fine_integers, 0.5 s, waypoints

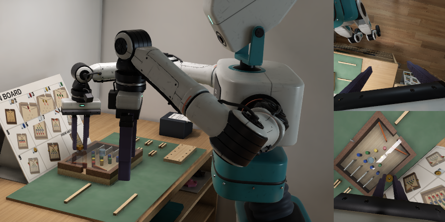R 573 -320 71, 0 0 -100, 95 30 0, 24. L 359 361 289, 0 0 -100, 0 100 0, 128. Base. Camera 280 1494 733, 0 -96 -27, -100 -2 7
57299,-31982,7143,18552,25310,24,2429,35909,36124,28865,25,-31413,10,12800,0,0,0

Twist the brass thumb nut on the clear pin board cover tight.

57270,-32005,7136,29101,11749,2,32,35891,36121,28880,25,-31418,9,12800,-25,-3,0
